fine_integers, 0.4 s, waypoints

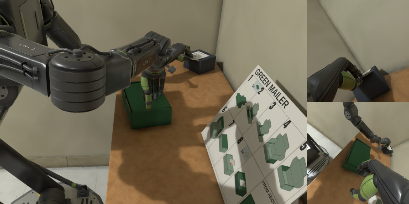R 435 -107 952, 0 -16 -99, 4 99 -16, 51, tips 15 14 124, 21 80 125, 4 81 125, -12 80 122, -28 82 109. L 685 411 881, 72 45 -52, -45 -28 -85, 0, tips 15 -41 124, 21 -54 126, 4 -55 125, -12 -53 122, -27 -50 109. Base. Camera 365 -867 1422, 10 85 -52, 99 -10 2
43545,-10673,95222,-604,-31306,2466,5147,1515,1378,12381,2099,7990,12522,392,8060,12515,-1226,8041,12178,-2779,8236,10902,68539,41138,88100,-19074,10585,-5896,0,1519,-4067,12395,2137,-5390,12644,382,-5461,12507,-1224,-5252,12207,-2718,-5028,10921,0,0,0

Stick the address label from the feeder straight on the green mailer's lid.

43649,-10617,95174,-601,-31293,2474,5163,1543,1435,12380,2098,8005,12524,394,7990,12511,-1225,8056,12180,-2775,8251,10900,68892,41319,89886,-19126,10622,-5870,0,1608,-5301,11979,2037,-4190,12144,391,-5144,12316,-1224,-4852,12007,-2713,-4992,10915,2,7,-3
